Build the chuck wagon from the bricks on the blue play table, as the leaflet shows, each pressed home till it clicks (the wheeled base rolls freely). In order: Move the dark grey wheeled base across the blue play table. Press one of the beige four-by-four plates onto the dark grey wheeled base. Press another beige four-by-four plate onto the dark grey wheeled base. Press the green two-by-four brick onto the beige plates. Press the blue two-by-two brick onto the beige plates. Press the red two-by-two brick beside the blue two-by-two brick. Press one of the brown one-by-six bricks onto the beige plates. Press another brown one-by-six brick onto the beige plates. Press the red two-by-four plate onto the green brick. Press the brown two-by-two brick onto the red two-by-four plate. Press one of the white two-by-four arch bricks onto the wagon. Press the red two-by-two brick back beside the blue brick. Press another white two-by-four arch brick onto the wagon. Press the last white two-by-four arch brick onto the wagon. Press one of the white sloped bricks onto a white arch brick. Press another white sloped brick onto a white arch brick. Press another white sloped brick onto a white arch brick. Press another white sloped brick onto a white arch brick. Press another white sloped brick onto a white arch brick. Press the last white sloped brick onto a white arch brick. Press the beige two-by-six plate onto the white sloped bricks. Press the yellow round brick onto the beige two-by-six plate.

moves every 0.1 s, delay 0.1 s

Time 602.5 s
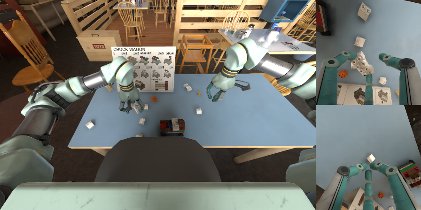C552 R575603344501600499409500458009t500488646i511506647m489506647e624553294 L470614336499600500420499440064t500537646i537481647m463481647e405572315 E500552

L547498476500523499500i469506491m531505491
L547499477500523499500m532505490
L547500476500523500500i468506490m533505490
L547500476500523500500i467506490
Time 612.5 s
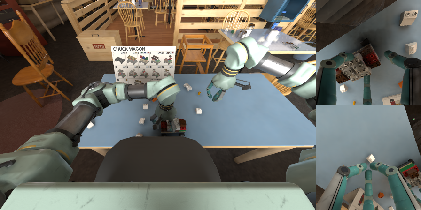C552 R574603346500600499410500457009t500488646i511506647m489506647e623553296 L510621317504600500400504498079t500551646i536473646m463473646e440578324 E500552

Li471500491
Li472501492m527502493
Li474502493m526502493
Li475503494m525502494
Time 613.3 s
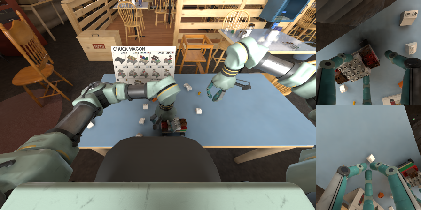C552 R574603346500600499410500457009t500488646i511506647m489506647e623553296 L510621317504600500400504497081t500552646i536470646m462472646e440578324 E500552

Li482504496m519502496
Li483504497m517502497
Li485505497m516502497
Li486505498m515502498
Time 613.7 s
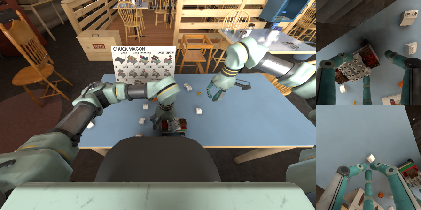C552 R574603346500600499410500457009t500488646i511506647m489506647e623553296 L510621317504600500400504497081t500552646i537471646m462472646e440578324 E500552

Li487505498m514502498
Li489504498m512502498
Li490504499m511502499
Li491504499m509502499
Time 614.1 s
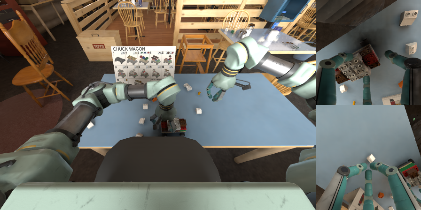C552 R574603346500600499410500457009t500488646i511506647m489506647e623553296 L510621317504600500400504497080t500552646i538472646m463472646e440578324 E500552

Li492504499m508502499
Li494504499m507502499
Li495504500m505502500
Li497504500m504502500
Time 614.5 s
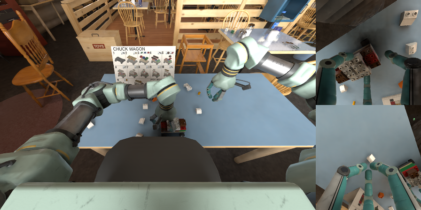C552 R574603346500600499410500457009t500488646i511506647m489506647e623553296 L510621317504600500400504497080t500552646i538474646m463474646e440578324 E500552

Li498503500m502501500
Li499502500m500501500
Li500501500m499500500
Li501501500m498499500
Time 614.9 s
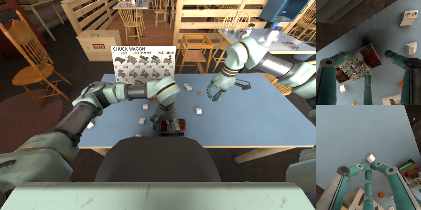C552 R574603346500600499410500457009t500488646i511506647m489506647e623553296 L510621317504600500400504497079t500552646i539477646m462476646e440578324 E500552

Li502500500m497499500
Li503499500m496499500
Li505497500m495499500
hold
hold
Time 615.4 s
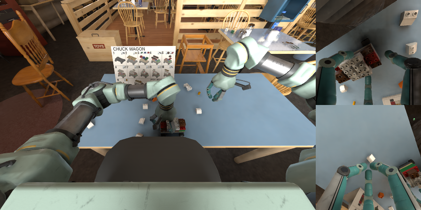C552 R574603346500600499410500457009t500488646i511506647m489506647e623553296 L510621317504600499400504497084t500552646i542476646m457475646e439578324 E500552

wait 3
L500494499
L500490499
L500484499
L499482499
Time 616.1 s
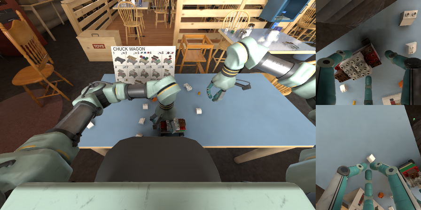C552 R574603346500600499410500457009t500488646i511506647m489506647e623553296 L510620317504600500400504497087t500552646i545474646m455474646e440577324 E500552

L499480499
L499481499
L499485499
hold
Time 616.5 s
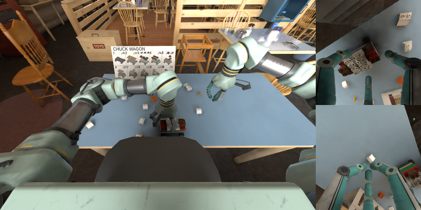C552 R574603346500600499410500457009t500488646i511506647m489506647e623553296 L510615317504600500400504497087t500552646i545474646m455474646e440573325 E500552

hold
hold
hold
L497494502
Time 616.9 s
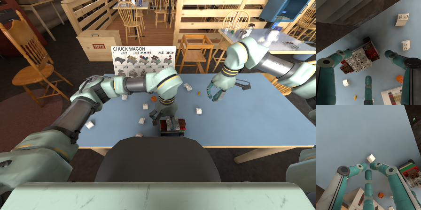C552 R574603346500600499410500457009t500488646i511506647m489506647e623553296 L510613317504600499400504497087t500552646i545474646m455474646e440572326 E500552

L493490505500499501500
L483488512
L473491518
L463494524
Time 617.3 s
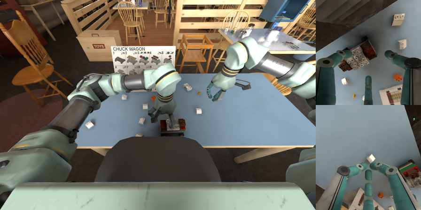C552 R574603346500600499410500457009t500488646i511506647m489506647e623553296 L507610320503600499400503497087t500552646i545474646m455474646e439570326 E500552

L457496528501499500500
L454496531501499501500
L453497533
L453497534
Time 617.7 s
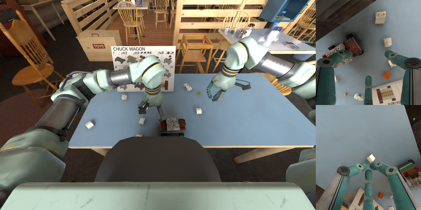C552 R574603346500600499410500457009t500488646i511506647m489506647e623553296 L495609329503600500400503496087t500552646i545474646m455474646e427568325 E500552

L453498535500499501500
L453497534
L452497534
L452499534501499501500
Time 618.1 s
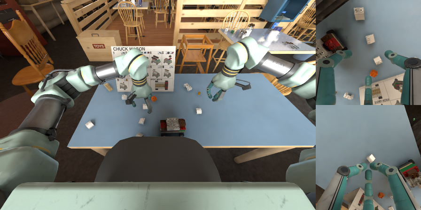C552 R574603346500600499410500457009t500488646i511506647m489506647e623553296 L480609340502600500400502495087t500552646i545474646m455474646e414564322 E500552

L452500534
L453502535501498501500
L454503535
L455504535
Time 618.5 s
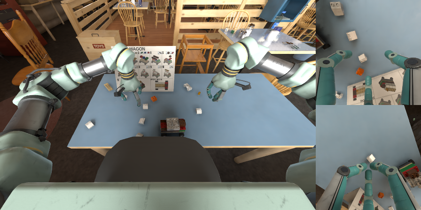C552 R574603346500600499410500457009t500488646i511506647m489506647e623553296 L466609351501600500400501494087t500552646i545474646m455474646e405562318 E500552

L455505535500499501500
L455506535
L454507535501499501500
L457506533501499501500
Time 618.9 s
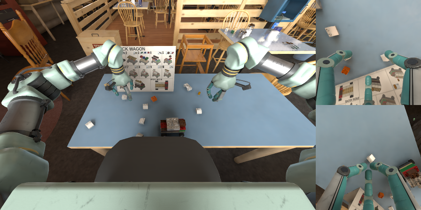C552 R574603346500600499410500457009t500488646i511506647m489506647e623553296 L452611362500600500400500493087t500552646i545474646m455474646e400560315 E500552

L460504531501499501500
L467502525
L475502519
L485501511
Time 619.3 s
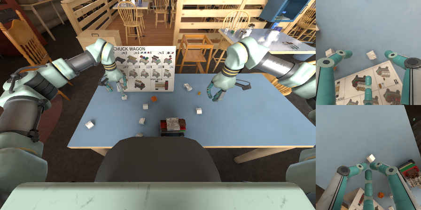C552 R574603346501600499410500457009t500488646i511506647m489506647e623553296 L440613372500600500400500492087t500552646i545474646m455474646e399559315 E500552

L492500505
hold
hold
hold
hold
